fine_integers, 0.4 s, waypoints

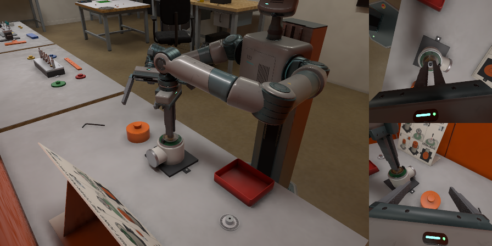R 680 -81 158, 60 58 -55, 69 -72 0, 128. L 649 123 133, -1 0 -100, 75 67 0, 16. Base. Camera 1019 852 665, -43 -73 -52, -86 51 0
68040,-8130,15794,-23131,-9302,-12424,12775,64855,12316,13267,-12832,-28620,30,1574,0,0,0

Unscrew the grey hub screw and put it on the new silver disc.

68037,-8126,15794,-23130,-9301,-12421,12775,64878,12341,13169,-6901,-30591,37,0,-4,-5,0
